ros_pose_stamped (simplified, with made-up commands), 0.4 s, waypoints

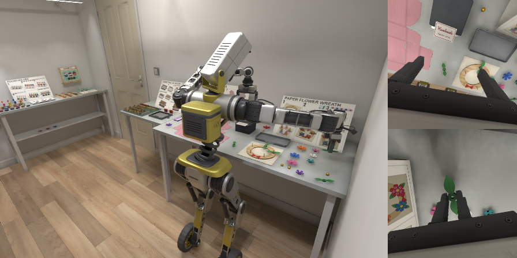R 449 -529 53, 0 -1 -100, -96 -29 0, 17. L 449 -6 252, 0 0 -100, 6 -100 0, 110. Base. Camera -829 -557 672, 72 57 -40, 61 -79 -4
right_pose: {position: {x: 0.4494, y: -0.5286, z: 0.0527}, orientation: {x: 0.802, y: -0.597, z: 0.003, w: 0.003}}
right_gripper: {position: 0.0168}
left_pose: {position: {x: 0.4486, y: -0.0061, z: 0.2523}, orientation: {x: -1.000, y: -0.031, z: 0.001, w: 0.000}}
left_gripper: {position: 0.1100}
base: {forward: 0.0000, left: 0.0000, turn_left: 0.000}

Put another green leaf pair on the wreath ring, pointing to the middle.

right_pose: {position: {x: 0.4054, y: -0.3930, z: 0.0581}, orientation: {x: 0.745, y: -0.667, z: 0.000, w: 0.001}}
right_gripper: {position: 0.0069}
left_pose: {position: {x: 0.4485, y: -0.0061, z: 0.2524}, orientation: {x: -1.000, y: -0.031, z: 0.001, w: 0.000}}
